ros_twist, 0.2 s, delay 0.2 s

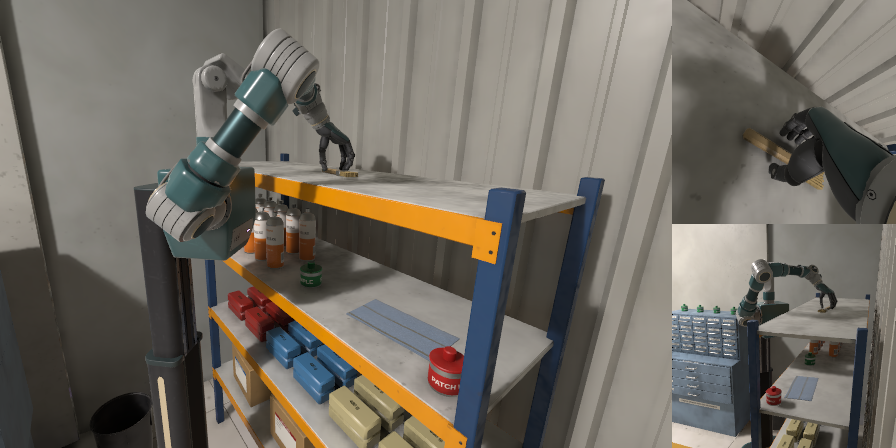R 316 266 1424, 0 0 -100, 81 59 0, 48, tips 15 17 125, 21 79 125, 4 80 125, -13 80 122, -28 82 109. Camera 427 -751 1490, -9 97 -24, 99 10 3

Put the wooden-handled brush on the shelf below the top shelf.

twist: {linear: {x: 0.000, y: 0.000, z: 0.000}, angular: {x: 0.00, y: 0.00, z: 0.00}}
gripper: {position: 0.048}
thumb: {thumb_x: -0.002, thumb_y: -0.029, thumb_z: 0.005}
index: {index_x: 0.000, index_y: 0.012, index_z: 0.002}
middle: {middle_x: 0.000, middle_y: 0.000, middle_z: 0.000}
ring: {ring_x: 0.000, ring_y: 0.000, ring_z: 0.000}
little: {little_x: 0.000, little_y: 0.000, little_z: 0.000}
